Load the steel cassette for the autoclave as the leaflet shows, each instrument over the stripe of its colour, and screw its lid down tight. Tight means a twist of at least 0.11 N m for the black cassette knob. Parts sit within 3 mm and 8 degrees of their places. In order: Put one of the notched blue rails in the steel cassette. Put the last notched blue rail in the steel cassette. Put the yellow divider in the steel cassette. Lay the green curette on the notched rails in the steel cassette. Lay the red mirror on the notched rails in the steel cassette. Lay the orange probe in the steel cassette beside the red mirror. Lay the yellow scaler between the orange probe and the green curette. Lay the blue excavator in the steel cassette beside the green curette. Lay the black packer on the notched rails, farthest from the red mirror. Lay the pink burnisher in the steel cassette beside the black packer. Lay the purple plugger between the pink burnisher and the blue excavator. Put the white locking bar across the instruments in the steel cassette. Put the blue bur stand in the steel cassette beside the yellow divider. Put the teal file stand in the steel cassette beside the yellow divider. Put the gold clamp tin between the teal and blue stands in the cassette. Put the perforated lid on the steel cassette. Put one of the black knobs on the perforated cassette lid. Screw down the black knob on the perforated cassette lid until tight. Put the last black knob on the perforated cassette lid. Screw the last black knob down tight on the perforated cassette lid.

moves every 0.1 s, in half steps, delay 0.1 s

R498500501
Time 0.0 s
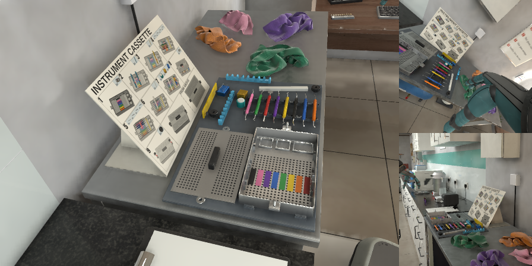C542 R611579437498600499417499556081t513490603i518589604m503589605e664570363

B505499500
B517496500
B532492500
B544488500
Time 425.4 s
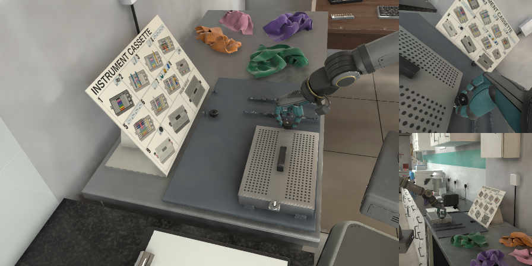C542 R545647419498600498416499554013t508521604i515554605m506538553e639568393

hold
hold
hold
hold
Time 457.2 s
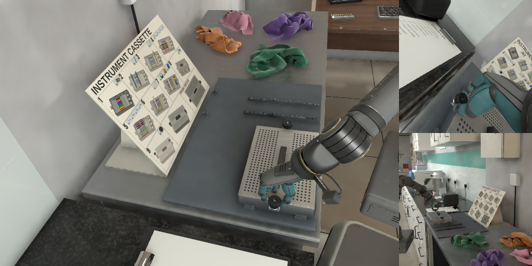C542 R526646356499600498404499529013t515521605i513555606m505538559e615572389

Rt500496499
Rt495497499i504502499
Rt489501500i511499500
Rt484505500i515495500
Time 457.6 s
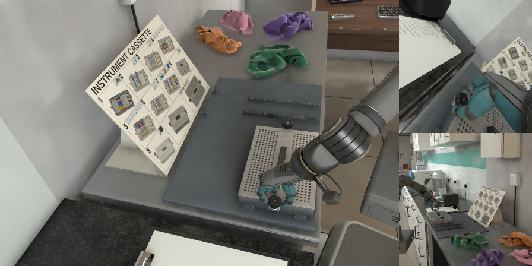C542 R526646356499600498404499529019t512517604i515559606m505538559e615572389

Rt486507500i512494500
Rt494509499i505492499
Rt503511499i498490498
Rt509512499i494488497
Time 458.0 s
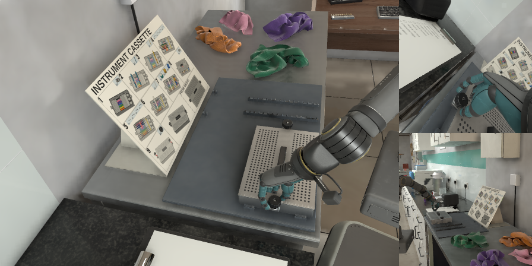C542 R526646356499600498404499529008t498524604i528551605m505538559e615572389

Rt510507500i494491498
Ri494493498
Rt510506499
Rt510507499i494493497
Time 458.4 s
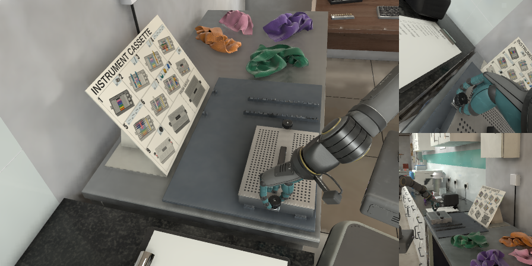C542 R526646356499600498404499529006t502525604i525549606m505538559e615572389

Rt510507498i493493497
Rt511508497i493493496
Rt511509497i493492497
Rt510510497i495491497
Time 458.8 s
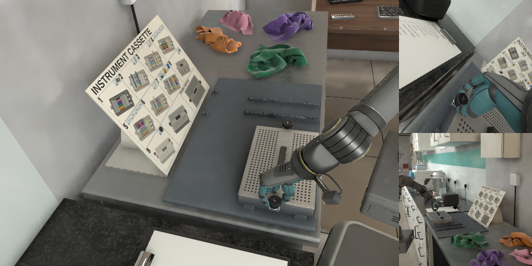C542 R526646356499600498404499529011t507522604i519553606m505538559e615572389

Rt509511497
Rt504499500i497501500
Rt502497500i498503500
Rt501495500i498505500
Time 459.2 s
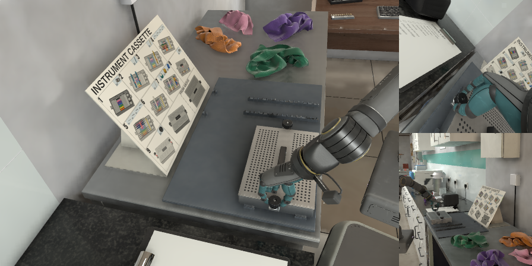C542 R526646356499600498404499529014t514520604i513556606m505538559e615572389

Rt498496500i502503500
Rt491499500i508501500
Rt485503500i514496500
Rt485507500i514494500
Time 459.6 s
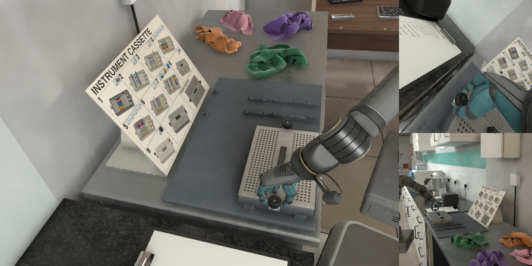C542 R526646356499600498404499529019t510517604i517559606m505538559e615572389

Rt491508499i508493499
Rt500510499i500491498
Rt507511499i495489497
Rt509511499i494489497
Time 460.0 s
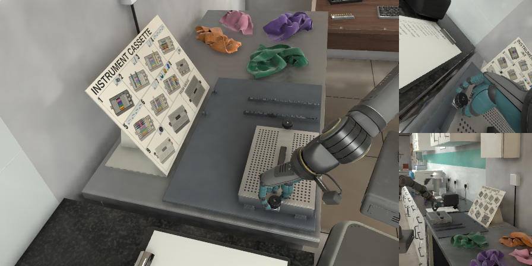C542 R526646356499600498404499529005t499526604i527550605m505538559e615572389

Rt509507500i495492498
Rt509506499i494493498
Rt510506499
Rt510507498i493493497
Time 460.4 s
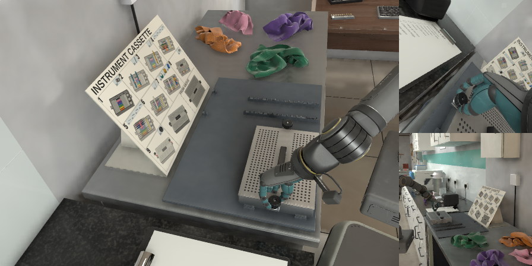C542 R526646356499600498404499529006t502525604i525550606m505538559e615572389

Rt511508498i493493497
Rt512509497i493492496
Rt511510497i494491497
Rt510511497i496490497
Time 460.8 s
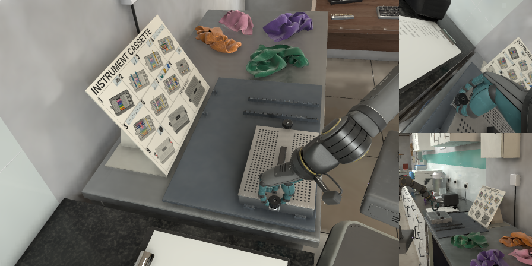C542 R526646356499600498404499529012t508522604i517554606m505538559e615572389

hold
Rt503498500i498502500
Rt502495500i499504500
Rt500495500
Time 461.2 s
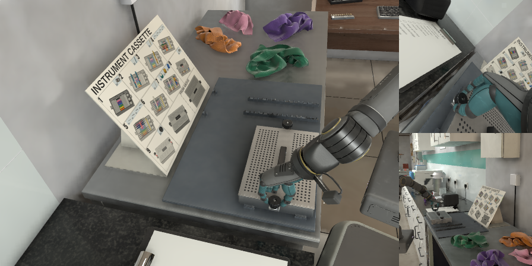C542 R526646356499600498404499529014t514520604i513556606m505538559e615572389

Rt494497500i505502500
Rt488502500i512498500
Rt484506500i515495500
Rt488508500i511493500
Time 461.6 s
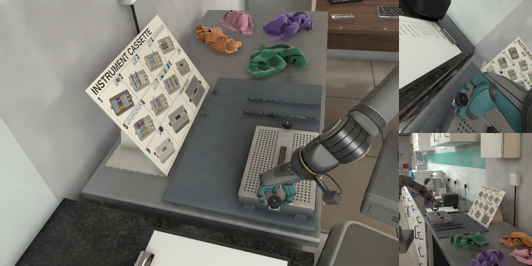C542 R526646356499600498404499529018t506517605i521558606m505538559e615572389

Rt496509499i503492499
Rt504511499i496489498
Rt508512499i493488497
Rt510507500i495491498
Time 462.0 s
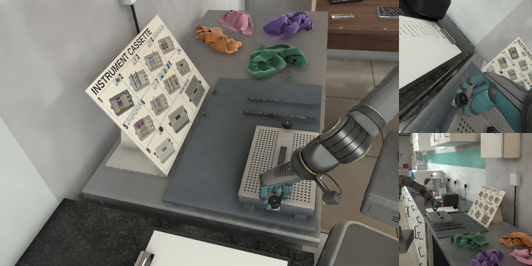C542 R526646356499600498404499529005t499526604i526550606m505538559e615572389

Rt510507499i495492497
Ri494493497
Rt510507498i493493496
Rt511507498i492493497
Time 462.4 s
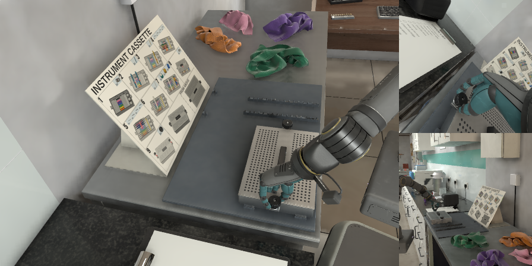C542 R526646356499600498404499529007t502525604i524551606m505538559e615572389

Rt512508497
Rt512509497i494491497
Rt511511497i495490497
hold
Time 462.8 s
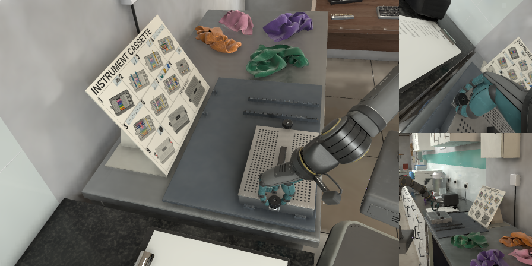C542 R526646356499600498404499529013t509521604i517555606m505538559e615572389

Rt504500500i497500500
Rt503497499i499503499
Rt501496499i499504499
Rt497497499i503503499
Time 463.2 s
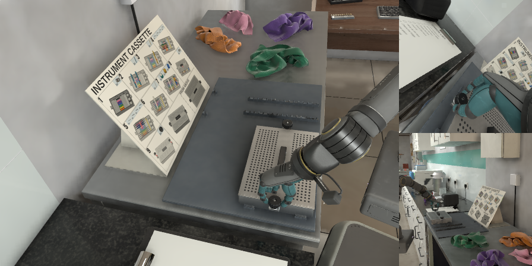C542 R526646356499600498404499529016t515519604i513558606m505538559e615572389

Rt489500500i509500500
Rt485504500i514496500
Rt486507500i513493500
Rt493508500i507492500
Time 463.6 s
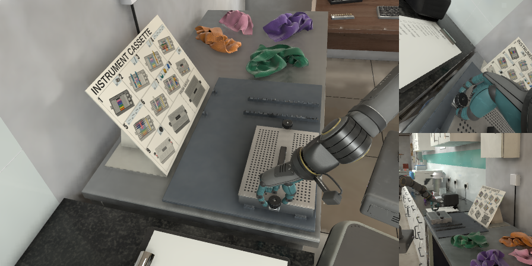C542 R526646356499600498404499529016t503519604i524557606m505538559e615572389

Rt501510500i499490499
Rt507512500i494488498
Rt510508500i494491498
R500500503
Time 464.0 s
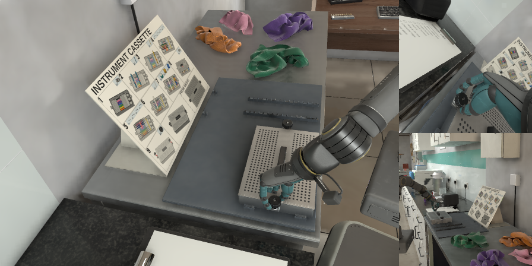C542 R526646356499600498404499529005t500526604i526549606m505538559e615572389

Rt509507499i494493497
Rt510507498i494493496
Rt511508498i493493497
Rt511508497i493492496
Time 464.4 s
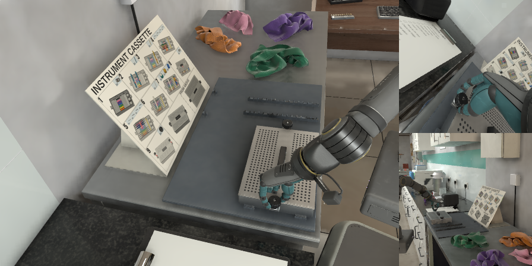C542 R526646356499600498404499529008t503523604i524551606m505538559e615572389

Rt511509497i493492497
Rt510511497i494490497
Rt509512497i496490497
Rt504501500i496500500
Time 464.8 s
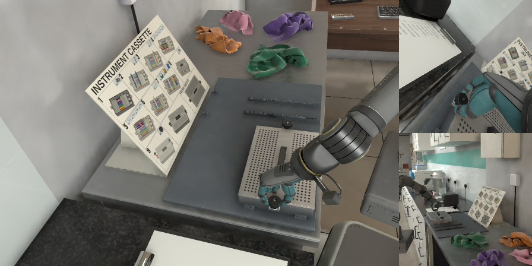C542 R526646356499600498404499529013t512520604i515555606m505538559e615572389

Rt502498500i498502500
Rt501496500i499504500
Rt499497499i501503499
Rt493499499i507502499
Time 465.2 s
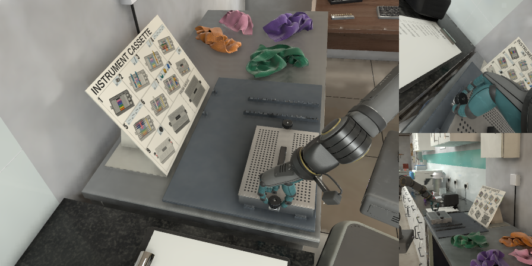C542 R526646356499600498404499529017t515518605i513558606m505538559e615572389

Rt486503500i512498500
Rt484506500i514494500
Rt489508500i509493500
Rt498509500i502491499
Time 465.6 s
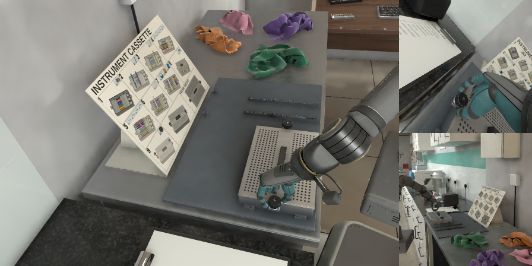C542 R526646356499600498404499529014t500520604i526555606m505538559e615572389

Rt506511499i496489498
Rt509511499i494488497
Rt510507499i495492498
Ri494493498
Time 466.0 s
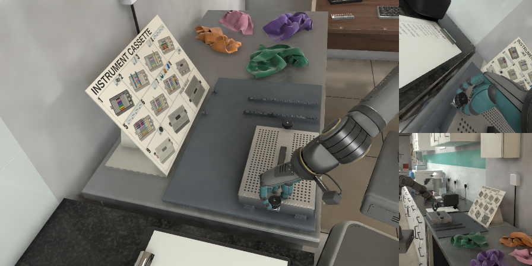C542 R526646356499600498404499529004t500527604i526548605m505538559e615572389

Rt510506499
Rt510507499i493493497
Rt511507498i493493497
Rt511508497i493493496
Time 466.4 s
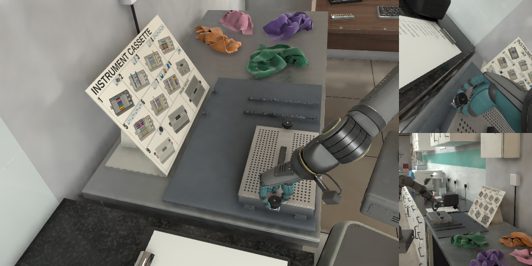C542 R526646356499600498404499529008t504524605i522551606m505538559e615572389

Rt511510497i494491497
Rt509511497i495490497
Rt508511497
Rt503499500i497501500
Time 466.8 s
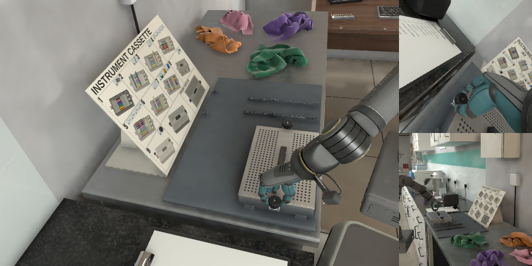C542 R526646356499600498404499529012t513521604i514555606m505538559e615572389

Rt502495500i499504500
Rt500495500i500505500
Rt495497499i504503499
Rt488501500i511500500
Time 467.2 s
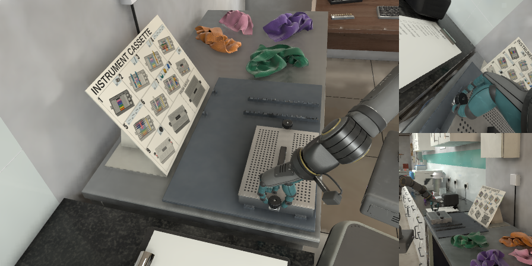C542 R526646356499600498404499529018t515517604i512558606m505538559e615572389

Rt485505500i515495500
Rt486507500i512494500
Rt495509499i505492499
Rt503511499i498490498
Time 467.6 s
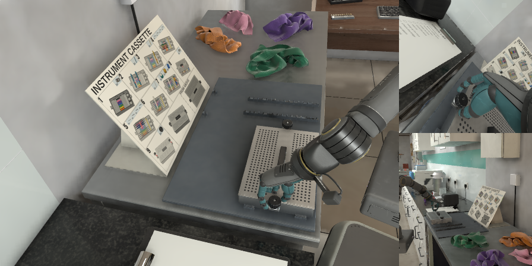C542 R526646356499600498404499529012t498521604i528554606m505538559e615572389

Rt509512499i494488497
Rt510507500i494491498
hold
Rt509506499i494493497
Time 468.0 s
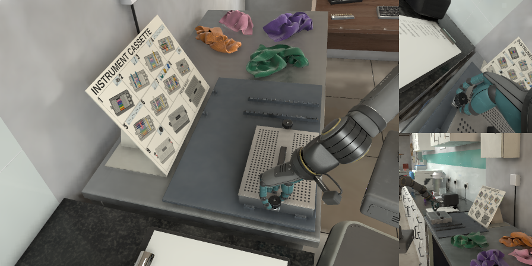C542 R526646356499600498404499529005t501526604i526549606m505538559e615572389

Rt510507498i494493497
Rt511507498i493493497
Rt511508498i493493497
Rt511509497i493492496
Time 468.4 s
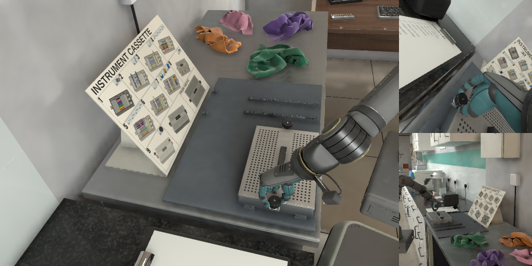C542 R526646356499600498404499529009t505523604i521552606m505538559e615572389

Rt511510497i495490497
Ri496489497
Rt505500500i497500500
Rt503497500i498503500
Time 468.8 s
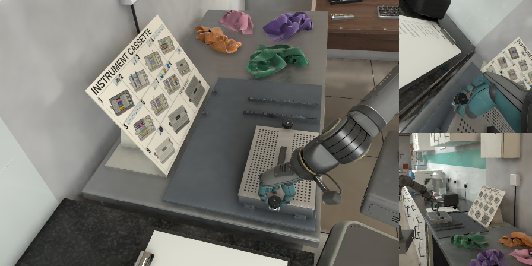C542 R526646356499600498404499529013t513521604i513555606m505538559e615572389

Rt501496500i499504500
Rt498497500i503503500
Rt491499500i509501500
Rt486503500i514497500
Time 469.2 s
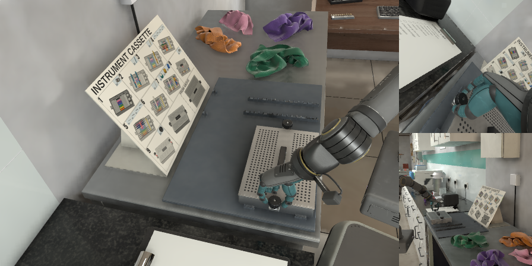C542 R526646356499600498404499529019t514517605i514559606m505538559e615572389

Rt485507500i514494500
Rt491508499i508492499
Rt499510499i500490498
Rt506511499i494488497
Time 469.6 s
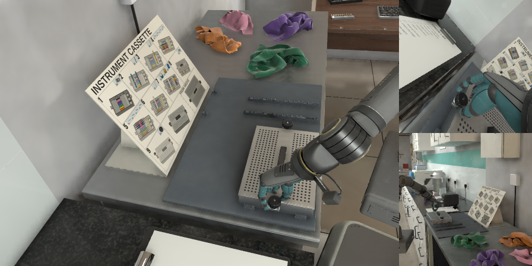C542 R526646356499600498404499529009t498523604i528552606m505538559e615572389

Rt509511499i493489497
Rt509507500i494492498
Rt510507499
Rt510507499i493493497
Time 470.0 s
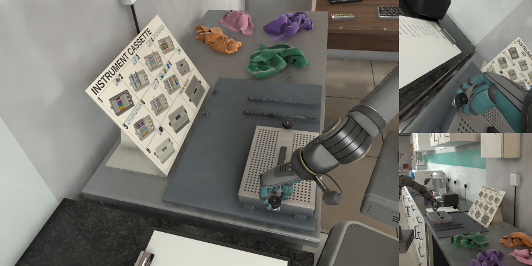C542 R526646356499600498404499529006t501526604i526550606m505538559e615572389

Rt511507498
Rt512508497i493492496
Rt512509497i494491496
Rt511510497i493490497
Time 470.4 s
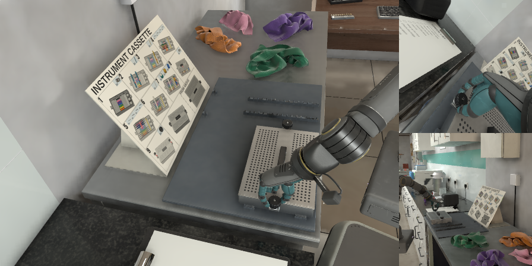C542 R526646356499600498404499529011t506522604i520553606m505538559e615572389

Rt510511497
Ri497489497
Rt502499500i498501500
Rt501496500i499504500
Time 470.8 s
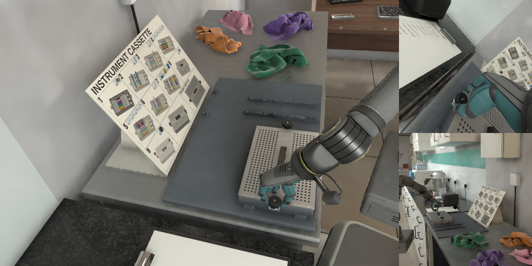C542 R526646356499600498404499529014t515520604i513555606m505538559e615572389

Rt499496500i500504500
Rt494498499i506502499
Rt487502499i512498499
Rt484506500i515494500
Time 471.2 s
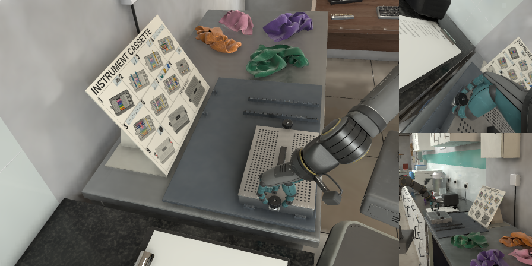C542 R526646356499600498404499529019t512517604i516559606m505538559e615572389

Rt488508500i510493500
Rt496509500i503492500
Rt504511499i496490498
Rt509511499i494488497
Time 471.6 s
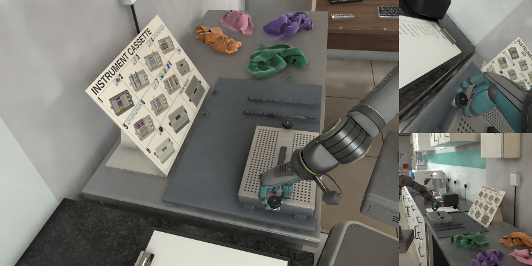C542 R526646356499600498404499529007t498525604i527551606m505538559e615572389

Rt510507500i495492498
Ri495493498
Rt510506499i494493497
Rt510507498i493493496
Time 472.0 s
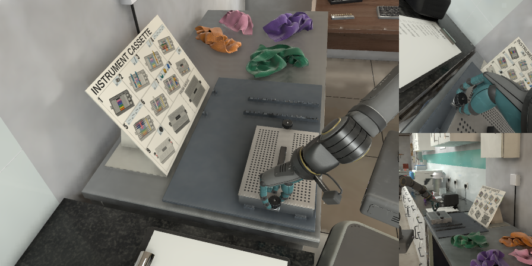C542 R526646356499600498404499529006t502525605i525550606m505538559e615572389

Rt511507497i493493496
Rt511508497i493492496
Rt511509497i494491497
Rt510510497i495490497
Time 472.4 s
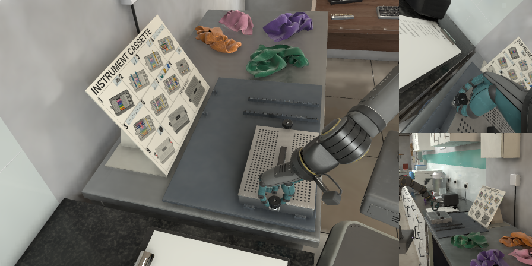C542 R526646356499600498404499529011t508522604i518554606m505538559e615572389

Rt508511497
Rt503499500i497501500
Rt502496500i499504500
Rt501495500i499505500
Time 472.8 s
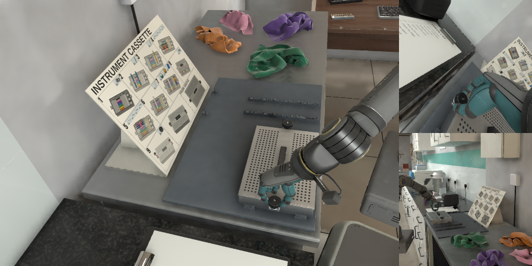C542 R526646356499600498404499529014t514520604i512556606m505538559e615572389

Rt497497500i504503500
Rt490500500i510500500
R500500503t484504500i514496500
Rt485507500i512494500
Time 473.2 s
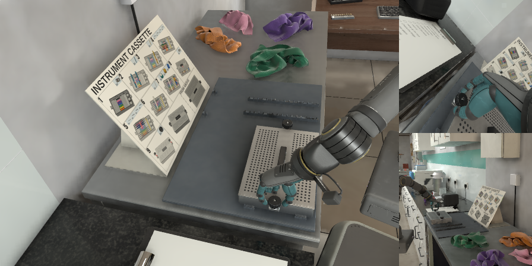C542 R526646356499600498404499529018t509517604i519559606m505538559e615572389

Rt492508500i506492500
Rt501510500i499490499
Rt508512499i494488497
Rt510508499
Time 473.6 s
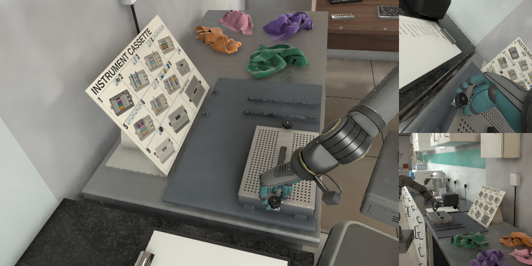C542 R526646356499600498404499529005t499526605i526549606m505538559e615572389

Rt510507499
Rt510506499i495493497
Rt510506499i494493497
Rt511507498i493493497
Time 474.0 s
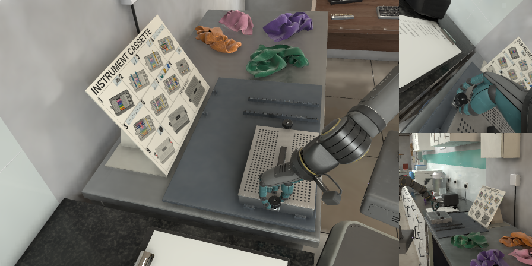C542 R526646356499600498404499529006t502525604i525550606m505538559e615572389

Rt511508498i493493497
Rt511509497i493492497
Rt511510497i494491497
Rt510511497
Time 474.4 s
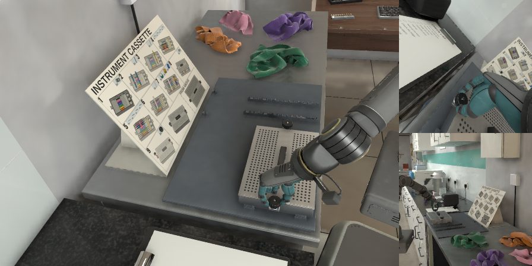C542 R526646356499600498404499529012t508521604i517554606m505538559e615572389

Rt505500500i496501500
Rt503498500i498503500
Rt502496499i499505499
Rt499497499i501503499
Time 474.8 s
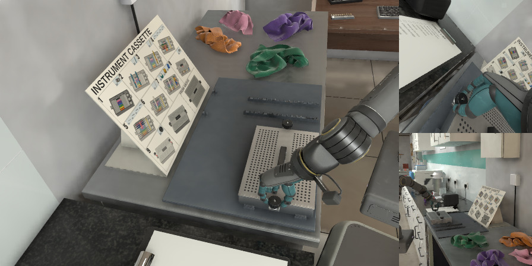C542 R526646356499600498404499529015t514519605i512557606m505538559e615572389

Rt493498500i507501500
Rt486502500i513497500
Rt485506500i515494500
Rt489508500i509493500
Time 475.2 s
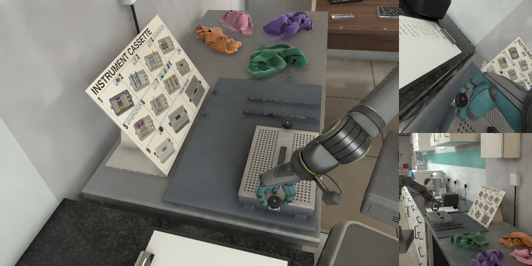C542 R526646356499600498404499529017t505518604i522558606m505538559e615572389

Rt498510500i502492499
Rt505511499i495489498
Rt509512499i493488497
Rt510507500i495492498
